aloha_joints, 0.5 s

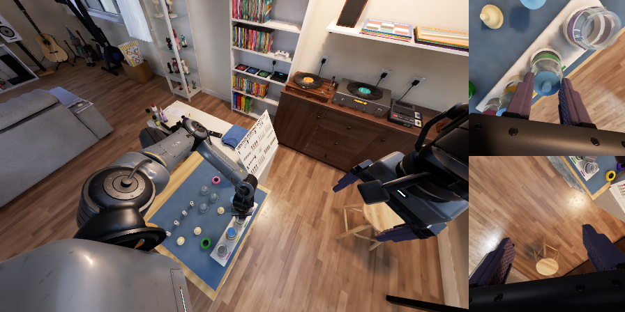R joints 150 -7 -130 86 -44 63 -172, 461 47 1424, 0 0 -100, 0 100 0, 94. L joints 51 53 -94 108 -60 -32 23, 316 255 900, 0 0 -100, 92 -40 0, 36. Torso joints 773. Base. Camera 191 66 1737, 25 53 -81, 91 -42 0
[0.886, 0.925, -1.647, 1.886, -1.052, -0.564, 0.410, 0.38, 2.619, -0.119, -2.263, 1.495, -0.765, 1.093, -3.010, 1.00, 0.773, 0.000, 0.000, 0.000]

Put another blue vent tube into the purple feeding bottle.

[0.920, 0.967, -1.623, 1.961, -1.122, -0.549, 0.462, 0.38, 2.619, -0.119, -2.263, 1.495, -0.765, 1.093, -3.010, 1.00, 0.773, 0.000, 0.000, 0.000]
